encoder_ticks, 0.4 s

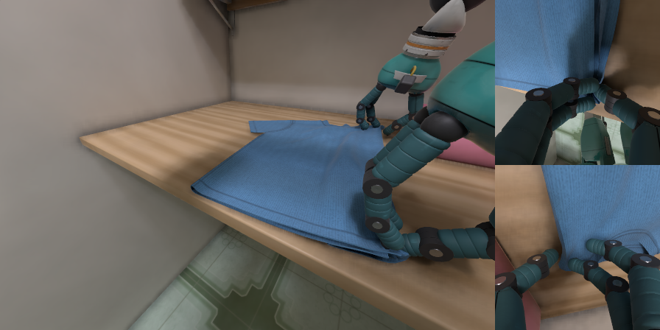R joints 82 80 -60 101 77 -71 -9, 574 -333 828, 29 -1 -96, 58 80 17, 20, tips 0 -31 145, 12 17 145, -12 -4 144. L joints 123 0 -86 95 -91 98 -5, 289 -126 826, 21 30 -93, -55 -75 -37, 0, tips 0 28 144, 12 14 137, -12 13 137. Torso joints 398. Base. Head -3 30. Camera 188 -4 949, 86 -4 -50, -5 -100 0
2985,2959,1361,3201,2919,1237,1943,20,0,-31,145,12,17,145,-12,-4,144,3449,2052,1069,3131,1017,3165,1986,0,0,28,144,12,14,137,-12,13,137,398,0,0,2048,2015,2390

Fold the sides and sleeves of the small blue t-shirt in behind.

3012,2947,1354,3194,2919,1181,1942,20,0,-31,145,12,18,145,-12,-4,144,3452,2064,1091,3141,1024,3159,1985,0,0,32,145,12,14,136,-12,14,136,398,0,0,2048,2015,2390
